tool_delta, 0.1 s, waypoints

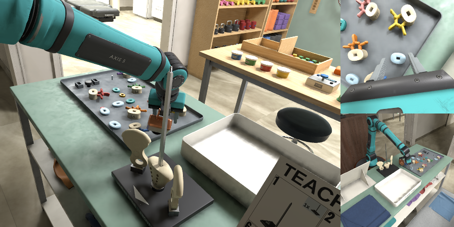R 32 464 735, 4 92 39, 99 0 -10, 58. Camera 1268, 5 52 85, 99 -10 0

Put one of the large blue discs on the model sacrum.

R495499513500499499498
